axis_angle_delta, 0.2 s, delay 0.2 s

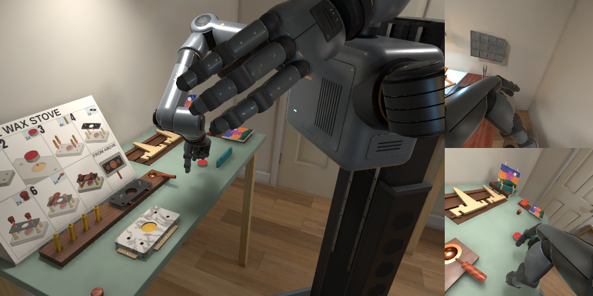R 352 -294 68, 11 -7 -99, -57 -82 0, 38, tips 17 9 123, 27 83 125, 6 44 75, -13 40 67. L 427 263 485, 71 -34 -61, -47 -88 -5, 96, tips 17 13 122, 29 -106 123, 6 -107 125, -18 -107 121. Base. Camera 506 568 563, -25 -86 -45, -96 27 3

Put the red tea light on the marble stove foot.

right position: -5.2 -7.8 -0.5; rotation: 0.20 0.88 0.43 2.6; gripper: 3.7; thumb: 0.0 0.0 0.0; index: 0.0 -0.1 0.0; middle: 0.0 0.1 0.0; ring: 0.0 0.0 0.0
left position: -0.1 0.0 0.0; rotation: 0.34 -0.01 0.94 0.1; thumb: 0.0 0.0 0.0; index: 0.0 0.0 0.0; middle: 0.0 0.0 0.0; ring: 0.0 0.0 0.0
